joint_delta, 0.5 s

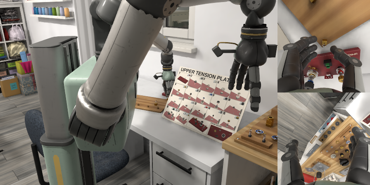R joints 155 18 -123 94 -84 59 60, 467 -130 376, 0 0 -100, 0 100 0, 126, tips 0 -75 145, 23 74 147, 0 74 147, -23 74 147. L joints 8 127 -56 97 -38 35 29, 256 695 61, 4 -7 -100, -47 88 -8, 31, tips 0 25 145, 23 -24 147, 0 -24 147, -23 -24 147. Torso joints 565. Base. Camera 261 -788 629, -12 93 -35, 99 11 -4

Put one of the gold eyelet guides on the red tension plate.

L500496499499502497499501t500500500i500500500m500500500r500500500 B500500500
